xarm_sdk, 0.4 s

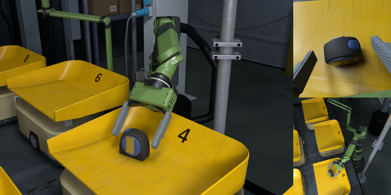R 689 -45 220, 66 -36 -66, -47 -88 1, 104. Camera 1384 27 614, -92 -6 -38, -6 100 -1
arm.set_servo_cartesian([688.5, -44.6, 220.1, 178.9, -49.0, -26.9])
arm.set_gripper_position(850)

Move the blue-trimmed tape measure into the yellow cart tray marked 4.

arm.set_servo_cartesian([655.0, -25.8, 280.3, 178.8, -48.8, -26.9])
